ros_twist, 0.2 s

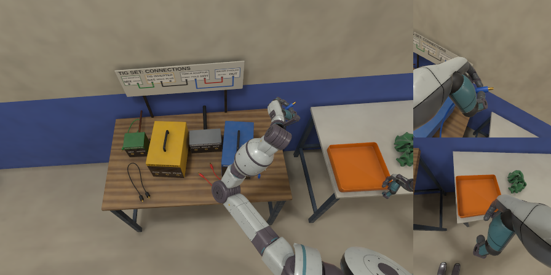R 590 -265 285, -32 34 -88, 89 -22 -41, 30, tips 24 23 134, 24 93 136, 9 54 93. L 681 351 767, 67 -53 -52, -65 -76 -6, 2, tips 24 -41 133, 27 -71 135, 9 -56 78. Base. Camera -148 458 1807, 48 19 -86, 26 -96 -6

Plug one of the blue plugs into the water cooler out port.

right_twist: {linear: {x: 0.000, y: 0.000, z: 0.000}, angular: {x: 0.00, y: 0.00, z: 0.00}}
right_gripper: {position: 0.031}
right_thumb: {thumb_x: 0.000, thumb_y: 0.000, thumb_z: 0.000}
right_index: {index_x: 0.000, index_y: 0.000, index_z: 0.000}
right_middle: {middle_x: 0.000, middle_y: 0.000, middle_z: 0.000}
left_twist: {linear: {x: 0.144, y: 0.045, z: 0.039}, angular: {x: 0.01, y: -0.07, z: 0.30}}
left_gripper: {position: 0.000}
left_thumb: {thumb_x: 0.000, thumb_y: 0.000, thumb_z: 0.000}
left_index: {index_x: 0.000, index_y: 0.000, index_z: 0.000}
left_middle: {middle_x: 0.000, middle_y: 0.000, middle_z: 0.000}
cmd_vel: {linear: {x: 0.000, y: 0.000}, angular: {z: 0.00}}
